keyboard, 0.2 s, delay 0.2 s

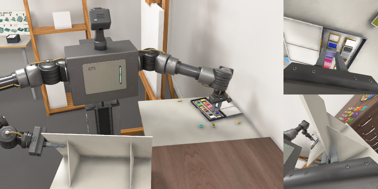R -332 733 825, 96 27 11, -4 50 -86, 3. L 491 958 1425, 3 99 14, -94 8 -34, 29. Base. Camera 1798, 0 51 86, 100 0 0

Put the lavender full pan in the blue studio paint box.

R> x3 L> a2 f7 s3 x5
